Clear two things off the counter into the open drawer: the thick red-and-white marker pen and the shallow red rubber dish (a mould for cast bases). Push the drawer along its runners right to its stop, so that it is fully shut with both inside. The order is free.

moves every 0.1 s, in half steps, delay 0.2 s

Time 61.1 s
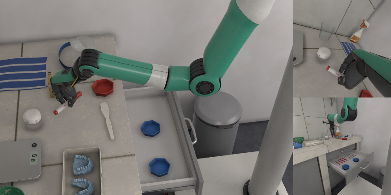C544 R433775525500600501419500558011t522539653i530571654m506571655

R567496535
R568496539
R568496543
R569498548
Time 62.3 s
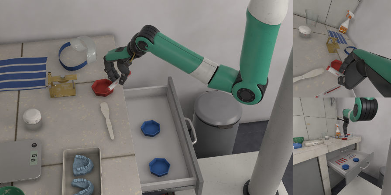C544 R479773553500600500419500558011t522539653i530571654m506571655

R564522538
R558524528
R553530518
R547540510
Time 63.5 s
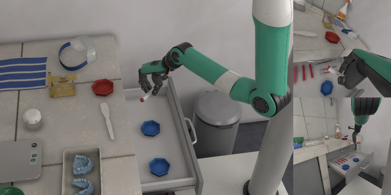C544 R509800565501600500419500558011t522539653i530571654m506571655

Rm501495498
R500500500
R501502502500502500500
R502508513500506500500
R501516525500510500500
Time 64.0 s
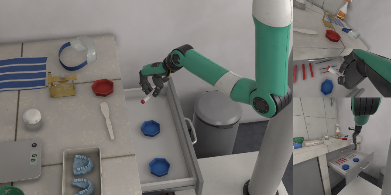C544 R509801565501600500419500559011t522539653i530571654m506571654

R502526536500514500500
R504532543500518500500
R504538549500520500500
R504542549502522501500
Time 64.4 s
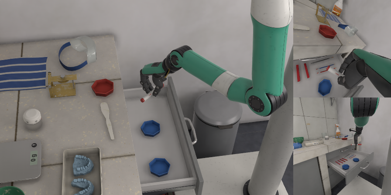C544 R510806571501600500424500566011t522539653i530571654m506571654

R503544547502524501500
R504546541502524499500
R506550535502522499500
R505550533502522501500
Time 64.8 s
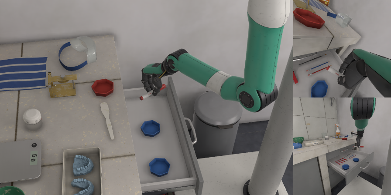C544 R511815582500600500437500578011t522539653i530571654m506571654

R506552529500522500500
R507552527502522501500
R505554525502520499500
R504556520501518498500
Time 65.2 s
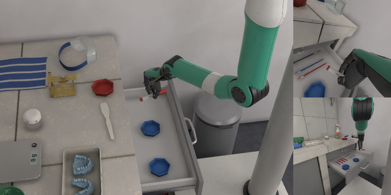C544 R512827589500600499451501587011t522539653i530571654m506571654

R505558518502518501500
R506560514502518501500
R504562507500512500500
R503560503500508500500
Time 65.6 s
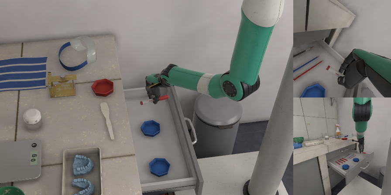C544 R513840594500600500464500593011t522539653i530571654m506571654

R504554501
R502546501502502499500
R502534501
R500524500
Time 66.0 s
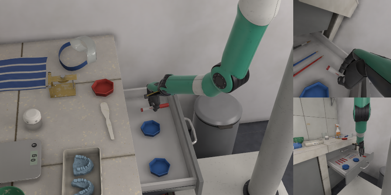C544 R514853595500600500469500595011t522539653i530571654m506571654

R500512500
hold
hold
R502502501
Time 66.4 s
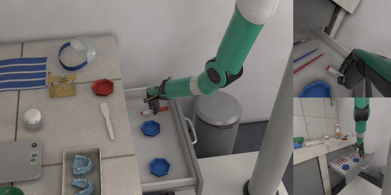C544 R514858595501600500470500595011t522539653i530571654m506571654

R502506501
R500508500
R500510500
R498510501
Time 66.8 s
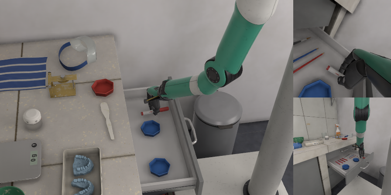C544 R514859595501600500470500595011t522539653i530571654m506571654

R500510500
R501510498
R500510500
R499508502
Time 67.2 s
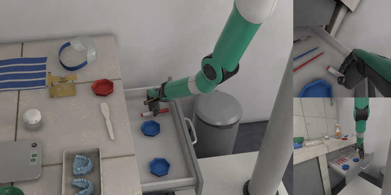C544 R514861594501600500470500595011t522539653i530571654m506571654

R501506498
R500504500
R500504500
R500504500
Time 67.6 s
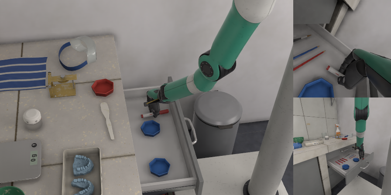C544 R514863594501600500470500595011t522539653i530571654m506571654

R499506498
R498506499
R500500500
Rm500497499
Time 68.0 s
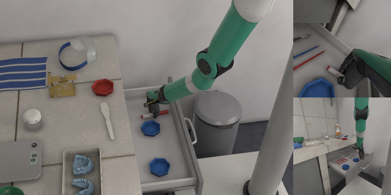C544 R514864595501600501470500595012t521538653i530570654m506571654

hold
hold
hold
hold
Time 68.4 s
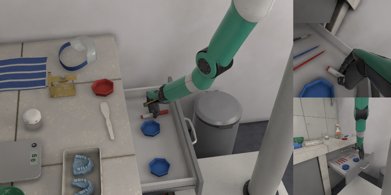C544 R514864595501600500470500595011t522538653i530570654m506570654

Rt500510498
Rt500504499i500498499m500499499
Rt500499500i500501500m500501500
Ri500501500m500501500
Rt500498500i500502500m500502500
Rt500497500i500502500m500502500
Rt500495500i500505500m500505500
Rt500489500i500512500m500512500
Rt500488500i500513500
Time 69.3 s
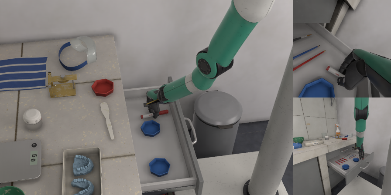C544 R514864595501600500470500595016t522537653i530573654m506573654

Rt500490500i500512500
Rt500494500i500508500
R500498500t500500501
Rt500505500i500501500
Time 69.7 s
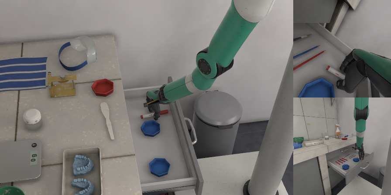C544 R514864594501600500470500595039t521526653i530585654m506584654

R500498500t500511499i500495500m500498499
Rt501514498i500492499m500496499
Rt501511498i500492499
Rt500496501i500502501m500502501
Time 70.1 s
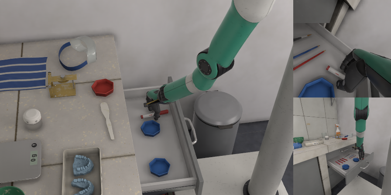C544 R514863594501600500470500595037t521529653i530588654m506585654

Rt499494502i500503501
hold
hold
hold
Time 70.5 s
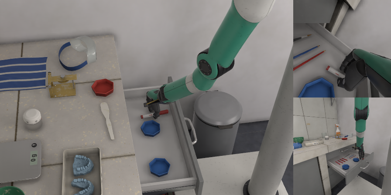C544 R514863594501600500470500595032t522533653i530585654m506584654

R500490500
R500480500
R501470498
R498462499
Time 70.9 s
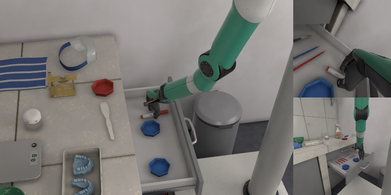C544 R514862594501600500470500595034t521531653i530585654m506585655

R500456500
R502456501
R502472501
hold
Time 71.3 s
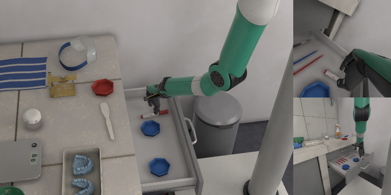C544 R514853594501600500470500595034t521531653i530585654m506585655

hold
R501482498500498500500t500498500i500502500m500502500
R500460494500494500500t500492500i500507500m500508500
R499444489499492502500t500487500i500513500m500513500
